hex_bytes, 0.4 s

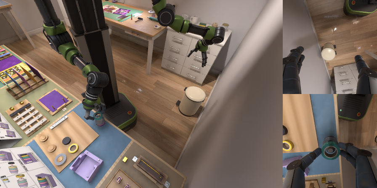R -233 653 394, 0 100 0, 61 0 79, 42, tips 0 -29 145, 12 28 146, -12 31 147. L 448 593 867, 0 100 0, -59 0 81, 126, tips 0 75 145, 12 -74 147, -12 -74 147. Base. Camera 761, 2 76 65, 100 -3 0

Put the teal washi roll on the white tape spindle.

7FB7FB81F7B67E6800C92800800800800800800800800800800800800800800800000800800800800800800800800800800800800
